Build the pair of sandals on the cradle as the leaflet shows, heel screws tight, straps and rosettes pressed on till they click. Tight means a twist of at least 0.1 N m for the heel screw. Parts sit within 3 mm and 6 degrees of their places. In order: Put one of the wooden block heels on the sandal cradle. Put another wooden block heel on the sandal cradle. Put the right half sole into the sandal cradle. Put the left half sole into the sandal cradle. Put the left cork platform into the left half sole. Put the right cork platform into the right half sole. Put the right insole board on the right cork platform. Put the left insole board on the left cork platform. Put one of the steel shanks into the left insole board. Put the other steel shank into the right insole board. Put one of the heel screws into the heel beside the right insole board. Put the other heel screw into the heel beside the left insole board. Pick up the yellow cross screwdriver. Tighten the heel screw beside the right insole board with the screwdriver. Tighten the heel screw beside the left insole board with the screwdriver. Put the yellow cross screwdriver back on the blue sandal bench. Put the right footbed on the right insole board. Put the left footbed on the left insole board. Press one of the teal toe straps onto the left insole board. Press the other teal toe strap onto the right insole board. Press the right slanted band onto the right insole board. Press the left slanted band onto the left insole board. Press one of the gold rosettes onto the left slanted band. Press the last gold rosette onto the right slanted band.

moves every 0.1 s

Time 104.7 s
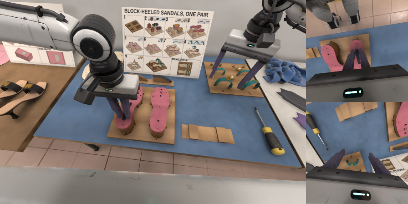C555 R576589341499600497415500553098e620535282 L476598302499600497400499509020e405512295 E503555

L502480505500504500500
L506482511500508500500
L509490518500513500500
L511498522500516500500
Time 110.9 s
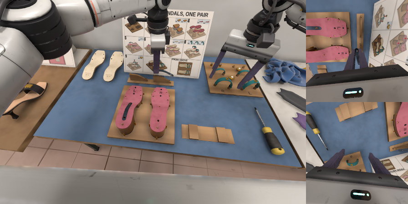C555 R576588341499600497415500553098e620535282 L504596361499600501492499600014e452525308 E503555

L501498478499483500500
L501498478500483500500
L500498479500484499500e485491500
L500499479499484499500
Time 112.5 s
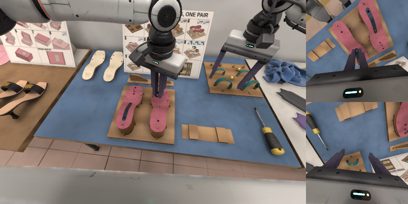C555 R576589341499600497415500553098e620535282 L506594322499600501412499547014e435514306 E503555

L500498479500484500500e498490497
L500499479500484500500
L501499479500483500500
L501499478499483500500
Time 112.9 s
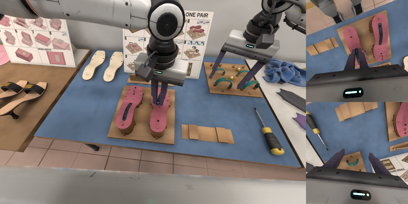C555 R576589341499600497415500553098e620535282 L506593312499600501403499523014e434511305 E503555

L501501477499485500500
L500507476500489500500
L499513475500493500500e501498499
L499514480
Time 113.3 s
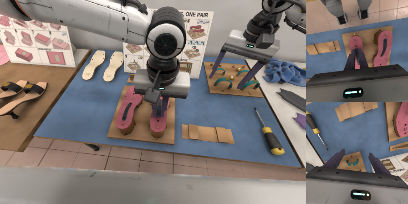C555 R577589341499600497415500553098e620535282 L507597302499600501400499509014e435509304 E503555

L499511486
L499505493
hold
L500500500
hold
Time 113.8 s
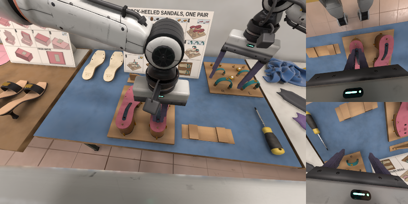C555 R576589341499600497415500553098e620535282 L506599299499600500400499509014e435509305 E503555

hold
L500500501499500500500
L500501501498500500500
L501501501497500500500
L501501500
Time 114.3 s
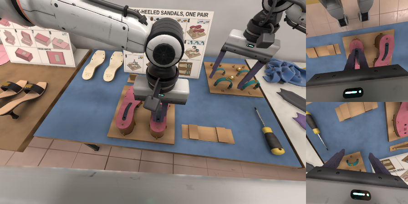C555 R576589341499600497415500553098e620535282 L507599299499600497400499509014e435510305 E503555

L500501500
L500502501
L500503501
L500503500
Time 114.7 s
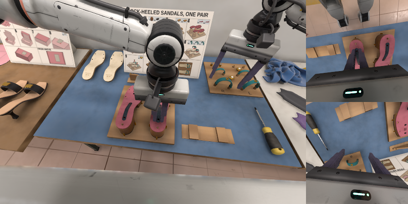C555 R576589341499600497415500553098e620535282 L507600300499600497400499509014e435511305 E503555

L500502499
L500502499
L500502500
L500500500
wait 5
L500500500500500500514
L500500500500500500505
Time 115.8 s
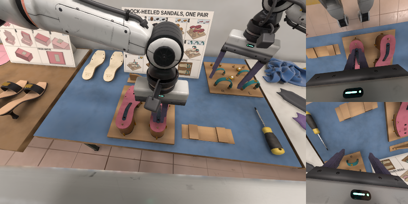C555 R576589341499600497415500553098e620535282 L507601299499600497400499509014e435511305 E503555

hold
hold
L500500500499500500496
hold
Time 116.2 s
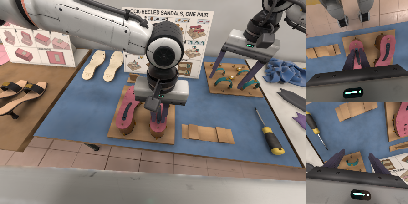C555 R576589341499600497415500553098e620535282 L507600299499600496400499509019e435512305 E503555

hold
hold
L500500500501500500496
hold
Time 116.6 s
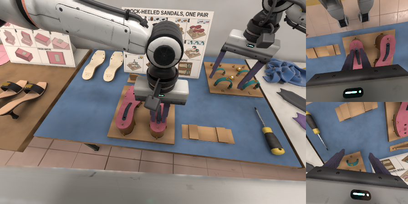C555 R576589341499600497415500553098e620535282 L507600299499600497400499509024e435511305 E503555

hold
L500499500
L500493500
L499484501
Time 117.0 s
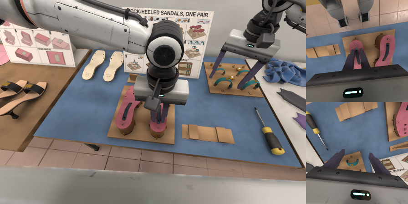C555 R576589341499600497415500553098e620535282 L507599299499600497400499509020e435511305 E503555

L495475502
L488471503
L475477506500502500500
L463486509500503500503
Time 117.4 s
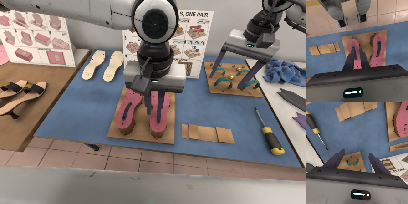C555 R576589341499600497415500553098e620535282 L501589301499600497400499510020e428507302 E503555

L457492511500503500500e457499487
L455494511500502500500
L455494511500502501500
L456495511500503501503
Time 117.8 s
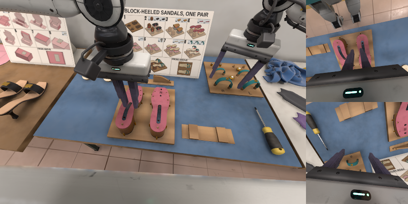C555 R576588341499600497415500553098e620535282 L481585305500600498401500514023e409508296 E503555

L456495511500503501496
L455495511501503501500e465505478
L455495511501503501500
L455495511500503501506
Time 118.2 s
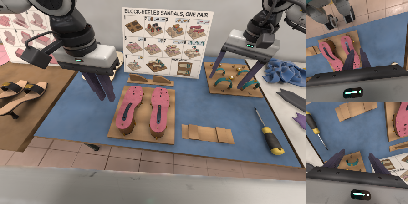C555 R576589341499600498415500553098e620535282 L462583310499600499402500518020e393511286 E503555

L455496512500503501500
L455495513501503500500
L456495512501502500500
L456495512500502501500e482506477
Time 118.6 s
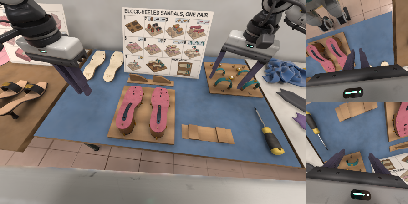C555 R577589341499600497415500553098e620535282 L442581315500600499403500522019e381517274 E503555

L456495512500503501500
L457494511501503501500
L461496509501502501500
L467497508501502501500
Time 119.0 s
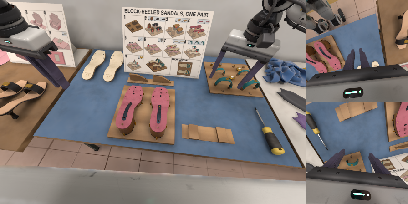C555 R577588341499600497415500553098e620535282 L423579319500600500404500526019e375520265 E503555

L476498506
L483498504500501501500
L492499502
L498500501
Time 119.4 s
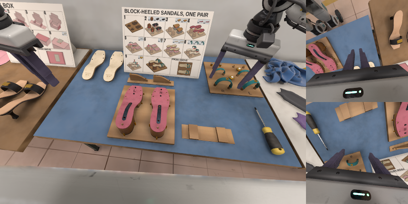C555 R577589341499600497415500553098e620535282 L415578321499600500404499528019e374522263 E503555

hold
L500500500
hold
hold
R501500501500503500495
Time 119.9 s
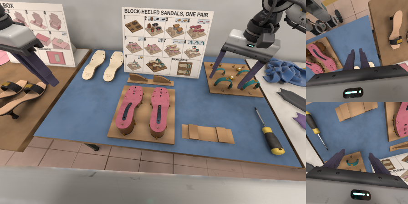C555 R577589341499600497416500554098e620535282 L415578321499600500404499528019e374521263 E503555

R501500503500506500500
R502500505500510500500
R503500507500513500495
R503501508500515500500
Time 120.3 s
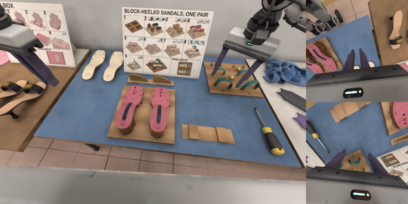C555 R578589343498600498426500567089e619535283 L415578321499600500404499528019e374521263 E503555

R503501509500516500495
R503501509500517500500
R504500509500517500495
R504500509501517500500
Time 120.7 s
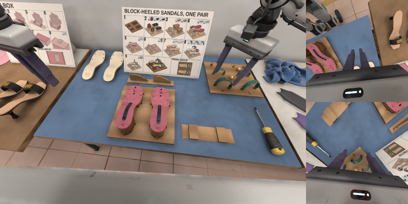C555 R579589347498600498446501584079e617535285 L415578321499600500404499528019e374521263 E503555

R503501509501517500495
R503501509500516500500
R504501509500516500495
R504500509500517500500
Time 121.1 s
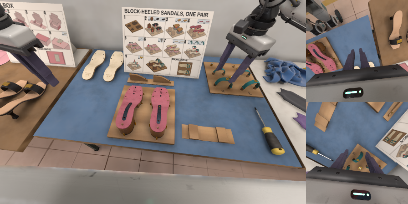C555 R581589350497600499468500595069e616535286 L415578321499600500404499528019e374521263 E503555

R503500509500517500495
R503500509500517499500
R504501509501517499495
R504501509501517500500
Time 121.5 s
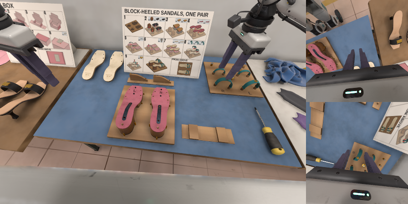C555 R582589354497600500494500600059e613534288 L415578321499600500404499528019e374521263 E503555

R504501508500517500495
R504501509500517500500
R504501510501517500495
R503501510501516501500
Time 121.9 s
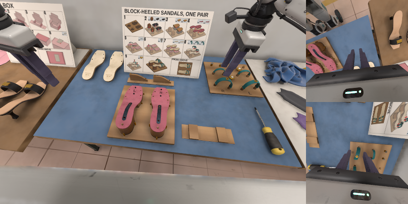C555 R583590358497600501520500598049e611534290 L415578321499600500404499528019e374521263 E503555

R503501511502516501495
R503502512503517502500
R502502512503516502495
R501501508502509501500
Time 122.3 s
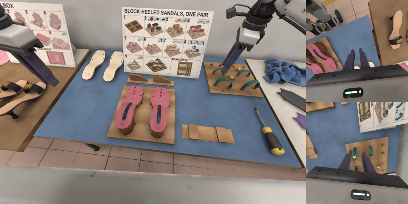C555 R584591362495600505543498590039e609535291 L415578321499600500404499528019e374521263 E503555

R500500503501503500495
hold
R500500499500500500495
hold
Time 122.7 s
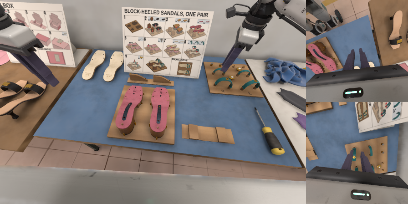C555 R584591362495600505544498590029e609535291 L415578321499600500404499528019e374521263 E503555

R501501503501503501495
R502502510503510502500
R502504514504515503500
R501504516505516503500
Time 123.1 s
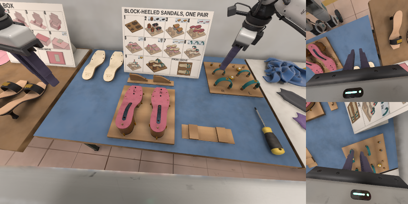C555 R584592367493599510558496582024e609536292 L415578321499600500404499528019e374521263 E503555

R502504516506515503500
R503504516506515504500
R503504517506516504500
R502504518506516504500
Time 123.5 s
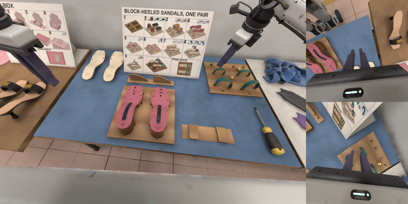C555 R584594374491597521576493565024e609537291 L415578321499600500404499528019e374521263 E503555

R502504517507515504500
R503504517507515504500
R503504517506515504500
R502504517506515504500
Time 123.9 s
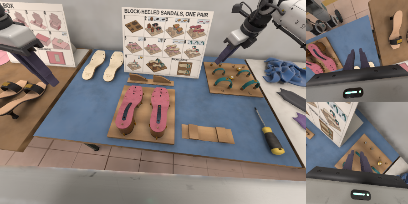C555 R585596382491594532589493545024e609539291 L415578321499600500404499528019e374522263 E503555

R503504517506516503500
R503504516506516503500
R503504516507515504500
R503503517507515504500
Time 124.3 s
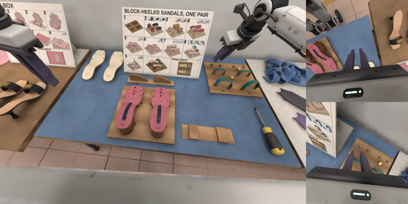C555 R586598389494591542597496523024e609541291 L415578321499600500404499528019e374521263 E503555

R504503517506515504500
R503505518506515504500
R503510518506513503500
R503516519504510502500
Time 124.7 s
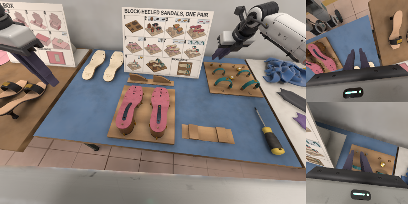C555 R587601397499587550600500502024e606544293 L415578321499600500404499528019e374521263 E503555

R503519517502506501500
R501518513
R500512507
hold
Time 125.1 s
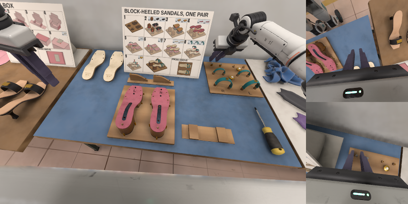C555 R587607402500586550600501498024e600546296 L415578321499600500404499528019e374521263 E503555

hold
R501500500
hold
hold
hold
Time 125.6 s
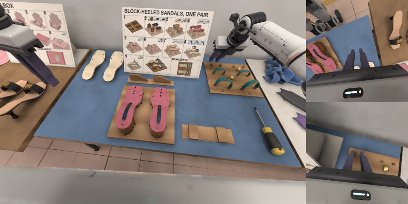C555 R587607402500586551600501498024e600546296 L415578321499600500404499528019e374521263 E503555

R500502500
R500504500
R500507499
R500508498
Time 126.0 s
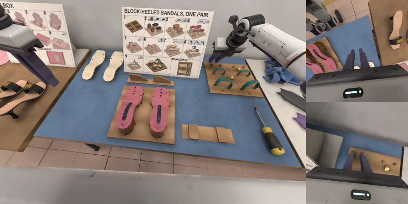C555 R587610402500586551600501498024e600547296 L415578321499600500404499528019e374521263 E503555

R500508499
R500507499
R500506499
R501504500
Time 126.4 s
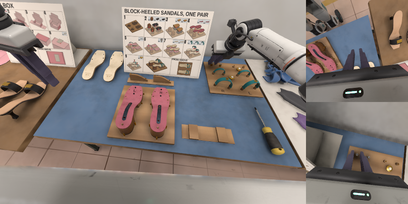C555 R587612401500586551600501498024e600549296 L415578321499600500404499528019e374521263 E503555

R500502500
hold
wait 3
R501500500500500500497
hold
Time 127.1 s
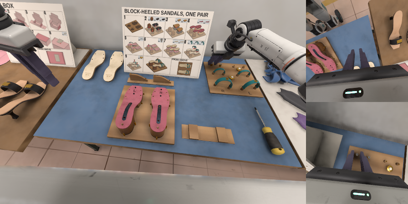C555 R587613401500586551600501498024e600549296 L415578321499600500404499528019e374521263 E503555

R500499500
hold
R500500500500500500497
hold
